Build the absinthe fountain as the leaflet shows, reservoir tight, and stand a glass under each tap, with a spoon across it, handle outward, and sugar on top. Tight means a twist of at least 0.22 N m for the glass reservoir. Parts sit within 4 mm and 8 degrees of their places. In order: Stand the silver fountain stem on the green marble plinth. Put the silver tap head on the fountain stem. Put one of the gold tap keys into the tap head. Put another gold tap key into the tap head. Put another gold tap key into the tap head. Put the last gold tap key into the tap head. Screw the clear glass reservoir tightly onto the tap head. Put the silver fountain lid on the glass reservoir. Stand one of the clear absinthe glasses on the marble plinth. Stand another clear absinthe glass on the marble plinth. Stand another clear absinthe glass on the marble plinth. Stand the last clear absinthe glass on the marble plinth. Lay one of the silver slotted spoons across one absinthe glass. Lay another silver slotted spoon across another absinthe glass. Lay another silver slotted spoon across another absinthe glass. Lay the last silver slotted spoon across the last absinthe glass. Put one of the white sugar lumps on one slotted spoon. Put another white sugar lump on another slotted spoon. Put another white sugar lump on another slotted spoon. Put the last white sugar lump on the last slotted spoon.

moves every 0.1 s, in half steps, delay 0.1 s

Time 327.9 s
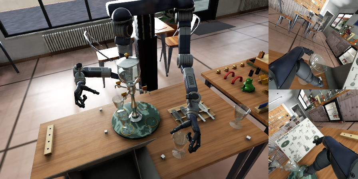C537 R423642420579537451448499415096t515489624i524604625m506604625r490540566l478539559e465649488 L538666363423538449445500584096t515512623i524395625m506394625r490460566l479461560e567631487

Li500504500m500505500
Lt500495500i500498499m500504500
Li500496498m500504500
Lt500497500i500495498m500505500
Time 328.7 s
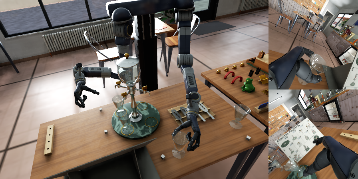C537 R423642420579537451448499415096t515489624i524604625m506604625r490540566l478539559e465649488 L538666363423538449445500584079t515497625i524399626m506406626r490460566l479461560e567631487

Lt500496500m500505500
Lm500505500
Lt500497500m500505500
Lt500502500m500505500
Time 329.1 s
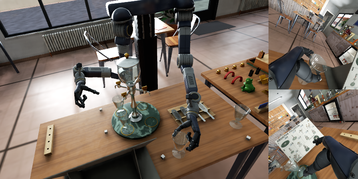C537 R423642420579537451448499415096t515489624i524604625m506604625r490540566l478539559e465649488 L538666363422538449445500584075t515493625i524396625m506412626r490460566l479461560e567631487

Lt500502500m500505500
Lm500505500
Lm500505500
Lt500501500m500505500
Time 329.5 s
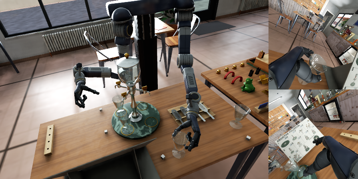C537 R423642420579537451448499415096t515489624i524604625m506604625r490540566l478539559e465649488 L538666363423538449445500584073t515495625i524396625m506417626r490460566l479461560e567631487

Lm500505500
Lt500497500i500502500m500502499
Lt501491500i500504501m500503499r500500498l500499498
Lt501486500i500506502m500505498r500500497l500500497
Lt501488500m500507499l501500497
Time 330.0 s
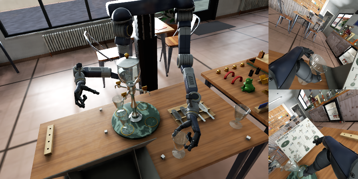C537 R423642420579537451448499415096t515489624i524604625m506604625r490540566l478539559e465649488 L538666363423538449445500584070t515494625i524398625m506420625r490460566l479461559e567631487

Lt500489499i500505501m500509498r500500497l501500497
Lm500510498r500500497
Li500502500l500500498
Lt500490500i500502500m500511498r500500497l500500498
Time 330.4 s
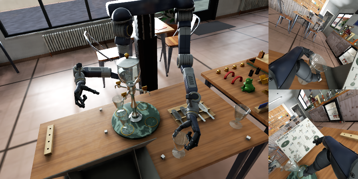C537 R423642420579537451448499415096t515489624i524604625m506604625r490540566l478539559e465649488 L538666363423538449445500584064t515491624i524405627m506419625r490460562l479461556e567631487

hold
Lt500489500m500512498r500499497l500499498
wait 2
Li498500500m500511498r500500499l500500499
Li499506501
hold
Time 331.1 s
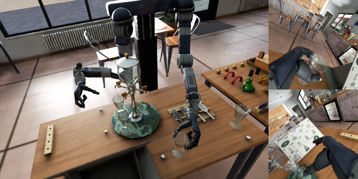C537 R423642420579537451448499415096t515489624i524604625m506604625r490540566l478539559e465649488 L538666363423538449445500584063t515491625i523407627m506420626r490459558l479460552e567631487

Li500506501
Li499506500
Li499506500
Li499506500
hold
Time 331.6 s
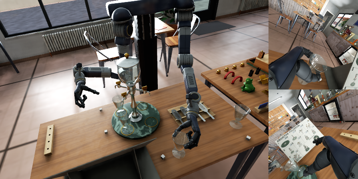C537 R423642420579537451448499415096t515489624i524604625m506604625r490540566l478539559e465649488 L538666363423538449445500584059t515492625i522415628m506420626r490459557l479460552e567631487

hold
L501494504
L501488504
L501480504
L501472504
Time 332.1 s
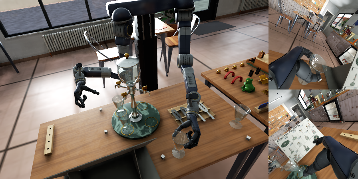C537 R423642420579537451448499415096t515489624i524604625m506604625r490540566l478539559e465649488 L538665363423538449445500584059t514492625i521416628m506421626r490459557l479460552e568631488

L499470506
L499470504498498500500e515506505
L501476504
L503484503
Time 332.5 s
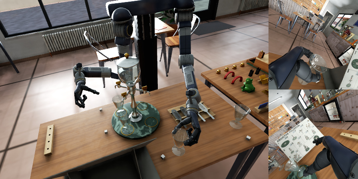C537 R423642420579537451448499415096t515489624i524604625m506604625r490540566l478539559e465649488 L538661364423538449445500584059t514492625i521416628m506421626r490459557l479460552e570633489

hold
L501494504
hold
hold
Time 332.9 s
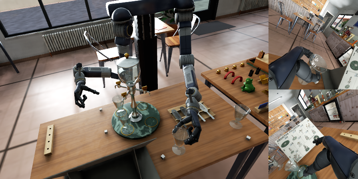C537 R423642420579537451448499415096t515489624i524604625m506604625r490540566l478539559e465649488 L538658363423538448444500583059t514492625i521416628m506421626r490459557l479460552e571633489

hold
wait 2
L499496504
hold
hold
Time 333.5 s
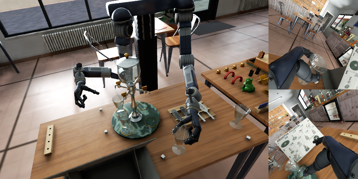C537 R423642420579537451448499415096t515489624i524604625m506604625r490540566l478539559e465649488 L538658364423537448444501583059t514492625i521416628m506421626r490459557l479460552e571633490

hold
L497494513500502500500
L489492527
L481490547500502500500
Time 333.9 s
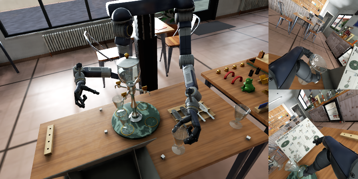C537 R423642420579537451448499415096t515489624i524604625m506604625r490540566l478539559e465649488 L537658364423538449445501583059t514492625i521416628m506421626r490459557l479460552e571634490

L475488563500504500500
L471492574500506502500
L467496577500508502500
L465502577500510500500
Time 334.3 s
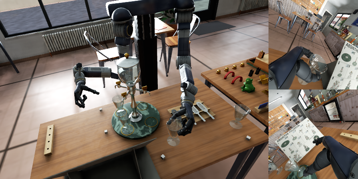C537 R423642420579537451448499415096t515489624i524604625m506604625r490540566l478539559e465649488 L532656377421538451447500585059t514492625i521416628m506421626r490459557l479460552e568642502

L465504575498512500500
L464504573498514500500
L462504571500512500500
L461504566500510502500
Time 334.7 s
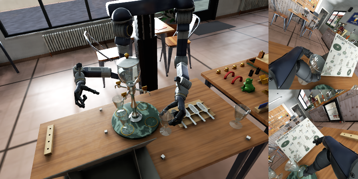C537 R423642420579537451448499415096t515489624i524604625m506604625r490540566l478539559e465649488 L525658393418538457454501589059t514492625i521417628m506421626r490459557l479460552e568648515

L462502559500508502500
L461498549498506500500
L459498539498504500500
L460498531
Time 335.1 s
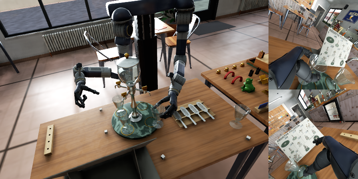C537 R423642420579537451448499415096t515489624i524604625m506604625r490540566l478539559e465649488 L516659406416538462459500591059t514492625i521417628m506421626r490459557l479460552e569650524

L465498526
L474496520
L484498514
L493498508
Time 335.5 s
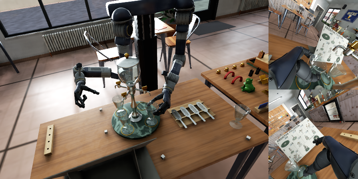C537 R423642420579537451448499415096t515489624i524604625m506604625r490540566l478539559e465649488 L508658411415537463460501592059t514492625i521417628m506421626r490459557l479460552e568651528

hold
hold
hold
hold
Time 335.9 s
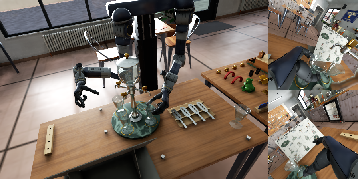C537 R423642420579537451448499415096t515489624i524604625m506604625r490540566l478539559e465649488 L507658412415537463460501592059t514492625i521417628m506421626r490459557l479460552e567651528

hold
L502500502
hold
hold
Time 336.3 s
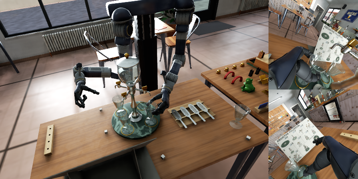C537 R423642420579537451448499415096t515489624i524604625m506604625r490540566l478539559e465649488 L507659412415537463460501592059t514492625i521417628m506421626r490459557l479460552e568651528

hold
L501500506
L504502507
L503504505
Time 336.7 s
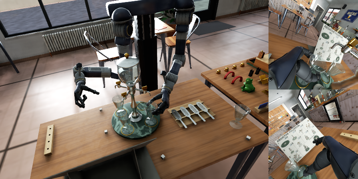C537 R423642420579537451448499415096t515489624i524604625m506604625r490540566l478539559e465649488 L507659412415537463460500592059t514492625i521417628m506421626r490459557l479460552e568651528

L503506503
L500506502
L500506502
L501504504
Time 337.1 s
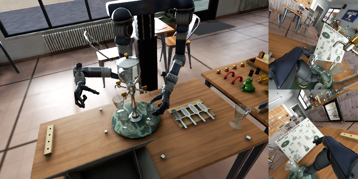C537 R423642420579537451448499415096t515489624i524604625m506604625r490540566l478539559e465649488 L508661412415537463460501592059t514492625i521417628m506421626r490459557l479460552e568651529

L503502503
hold
L500498502
hold
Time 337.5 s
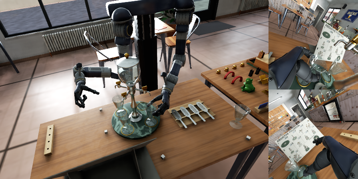C537 R423642420579537451448499415096t515489624i524604625m506604625r490540566l478539559e465649488 L508662412415537463460501592059t514492625i521417628m506421626r490459557l479460552e568651529

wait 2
Lt500494500i500502500m500505499
Lt501500500i500501500m500501500
Lt500501500i500498500m500498500
Lt500502500i500498501m500497500
Lt500503500i500496501m500496500
Lt500510500i500491499m500488500r500500502l500500502
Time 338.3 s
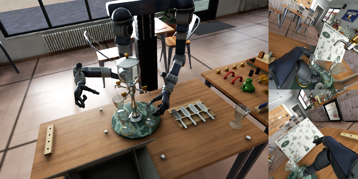C537 R423642420579537451448499415096t515489624i524604625m506604625r490540566l478539559e465649488 L508662412415537463460501592063t514494625i521414628m506419626r490459557l479460552e568651529

Lt501516499i501487498m500477500r500501504l500500503
Lt501515498i502485496m500478499l500501503
Li502488497m500486499r500500506l500501505
Li501493498
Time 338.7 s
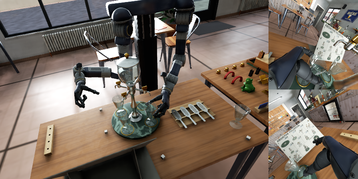C537 R423642420579537451448499415096t515489624i524604625m506604625r490540566l478539559e465649488 L508661412415537463460501592094t515509624i522403627m506398626r490460561l478460555e568651529

Li501496499m500499500l501500504
Lr500500502
hold
hold
hold
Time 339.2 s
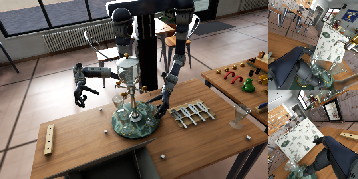C537 R423642420579537451448499415096t515489624i524604625m506604625r490540566l478539559e465649488 L508662412415537463460501592096t515512623i524395625m506393625r490460565l479461559e568651529

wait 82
L509500506
L521500510
L534500517
L548500523
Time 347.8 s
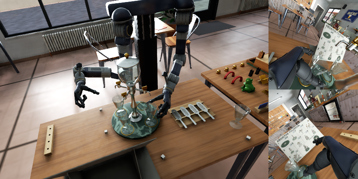C537 R423642420579537451448499415096t515489624i524604625m506604625r490540566l478539559e465649488 L510662413415537463460501592096t515512623i524395624m506393625r490460566l479461560e569651530

L554498525
L559496526500498500500
L565496525500494500500
L572496523500488500500
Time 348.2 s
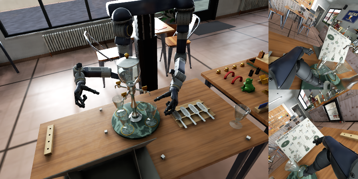C537 R423642420579537451448499415096t515489624i524604625m506604625r490540566l478539559e465649488 L523661418416537461459500591096t515512623i524395624m506393625r490460566l479461560e572652537

L581496524500484500500
L587494522500482500500
L588494520500480500500
L588492518500480500500
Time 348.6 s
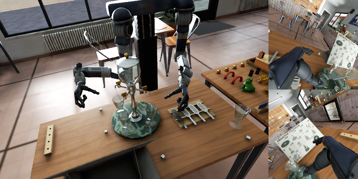C537 R423642420579537451448499415096t515489624i524604625m506604625r490540566l478539559e465649488 L538661422420538453449500586096t515512623i524395624m506393625r490460566l479461560e573651547

L587490516500480500500
L587490516500480500500
L587494516498480500500
L587496516498478500500
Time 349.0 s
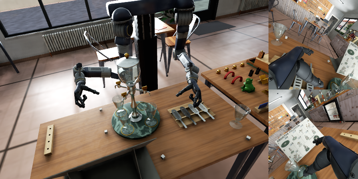C537 R423642420579537451448499415096t515489624i524604625m506604625r490540566l478539559e465649488 L560659425429538440435500576096t515512623i524395624m506393625r490460566l479461560e573650553

L587494516500478500500
L585496517500480500500
L585494517500480500500
L587492516500478500500
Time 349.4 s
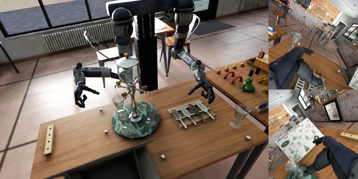C537 R423642420579537451448499415096t515489624i524604625m506604625r490540566l478539559e465649488 L579658428440538430424501565096t515512623i524395624m506393625r490460566l479461560e571649557

L588492518500478500500
L586496518500480500500
L586498512500482500500
L585500504500482500500
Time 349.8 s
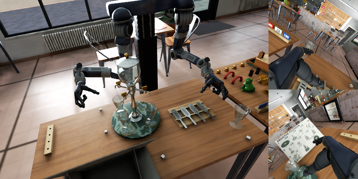C537 R423642420579537451448499415096t515489624i524604625m506604625r490540566l478539559e465649488 L599657431451538421415501553096t515512623i524395624m506393625r490460566l479461560e569649556

L583510497500486500500
L579522489500492500500
L573530476500496500500
L569534469
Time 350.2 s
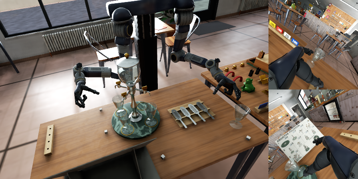C537 R423642420579537451448499415096t515489624i524604625m506604625r490540566l478539559e465649488 L617660429458538417411500545096t515512623i524395624m506393625r490460566l479461560e569651548

L564536466
L561534469
L546526478500498500500
L528516486
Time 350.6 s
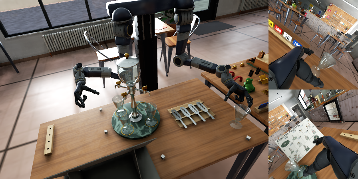C537 R423642420579538451448499415096t515489624i524604625m506604625r490540566l478539559e465649488 L630668421458537417411500545096t515512623i524395624m506393625r490460566l479461560e572651532

L513506495
hold
hold
hold
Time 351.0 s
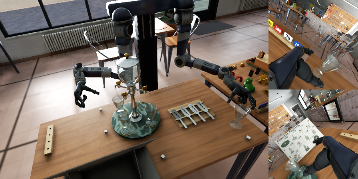C537 R423642420579537451448499415096t515489624i524604625m506604625r490540566l478539559e465649488 L633669420459538417411500545096t515512623i524395624m506393625r490460566l479461560e573651527

L498500500
hold
hold
L500498502
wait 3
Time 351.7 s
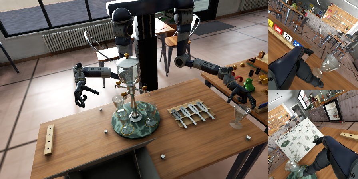C537 R423642420579537451448499415096t515489624i524604625m506604625r490540566l478539559e465649488 L632669420459538417410500545096t515512623i524395624m506393625r490460566l479461560e573651527

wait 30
L497498497
L494496489
L487494476
L482492465
L479490459
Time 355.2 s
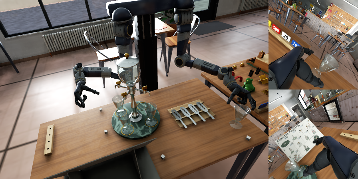C537 R423642420579537451448499415096t515489624i524604625m506604625r490540566l478539559e465649488 L631669417459538417411500545096t515512623i524395624m506393625r490460566l479461560e573651526

L479490458
L479490459
L480490465
L487492476
